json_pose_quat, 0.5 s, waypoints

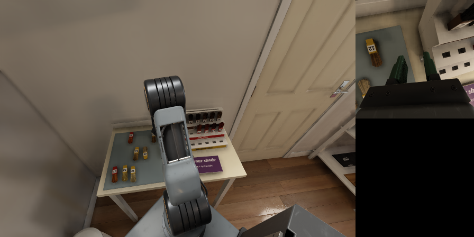R 414 -287 110, 29 -57 -77, -70 -67 24, 36. Base. Head -48 44. Camera -5 106 783, 48 -53 -70, -74 -67 0
{"arm": {"position": [0.414, -0.287, 0.110], "rotation": [0.229, 0.879, -0.333, 0.252], "gripper": 0.036}, "base": [0.000, 0.000, 0.000], "head": [-0.835, 0.773]}

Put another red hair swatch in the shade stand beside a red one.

{"arm": {"position": [0.571, -0.173, 0.070], "rotation": [0.142, 0.897, -0.362, 0.208]}}
